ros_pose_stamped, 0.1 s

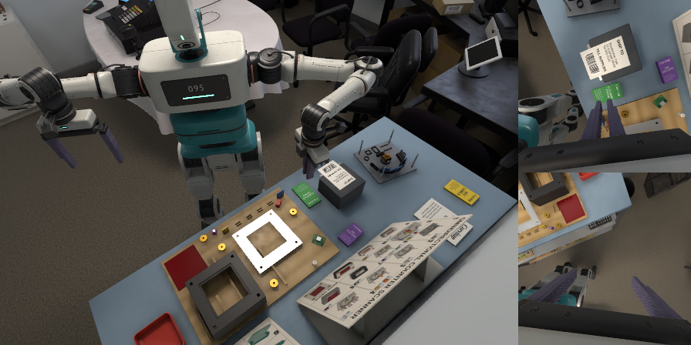R 330 -304 306, 0 0 -100, -1 -100 0, 128. L 329 328 129, -6 -1 -100, 95 31 -6, 13. Base. Camera 947 166 930, -63 0 -78, 9 99 -7
right_pose: {position: {x: 0.3296, y: -0.3040, z: 0.3063}, orientation: {x: 1.000, y: -0.004, z: 0.001, w: 0.002}}
right_gripper: {position: 0.1280}
left_pose: {position: {x: 0.3286, y: 0.3281, z: 0.1291}, orientation: {x: -0.585, y: -0.810, z: 0.020, w: 0.019}}
left_gripper: {position: 0.0129}
base: {forward: 0.0000, left: 0.0000, turn_left: 0.000}

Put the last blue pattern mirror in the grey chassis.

right_pose: {position: {x: 0.3296, y: -0.3042, z: 0.3063}, orientation: {x: 1.000, y: -0.004, z: 0.001, w: 0.002}}
left_pose: {position: {x: 0.3326, y: 0.2658, z: 0.1262}, orientation: {x: -0.520, y: -0.854, z: 0.006, w: 0.002}}
base: {forward: 0.0000, left: -0.0001, turn_left: 0.000}
